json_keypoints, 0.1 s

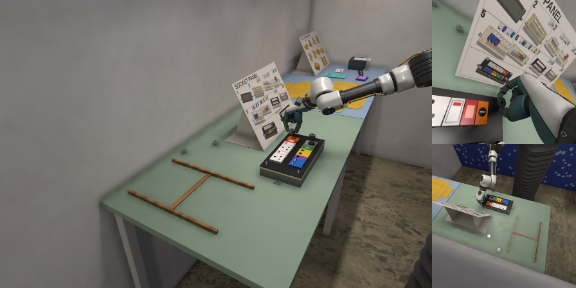R 316 -691 68, 0 0 -100, 53 -85 0, 6, tips 7 31 125, 26 61 125, 7 45 69, -10 42 62, -21 41 56. Base. Camera 667 354 599, -2 -87 -48, -100 5 -4
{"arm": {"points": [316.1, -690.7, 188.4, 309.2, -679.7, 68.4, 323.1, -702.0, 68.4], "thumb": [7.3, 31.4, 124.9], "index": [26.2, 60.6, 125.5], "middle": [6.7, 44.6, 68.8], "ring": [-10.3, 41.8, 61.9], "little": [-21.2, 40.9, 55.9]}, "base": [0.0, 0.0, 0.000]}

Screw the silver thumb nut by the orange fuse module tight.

{"arm": {"points": [316.2, -690.5, 188.0, 311.0, -682.2, 68.0, 321.5, -699.1, 68.1], "thumb": [19.3, 46.4, 119.9], "index": [19.2, 46.6, 119.5], "middle": [6.7, 44.6, 68.9], "ring": [-10.3, 41.7, 61.1], "little": [-20.9, 40.9, 56.0]}}
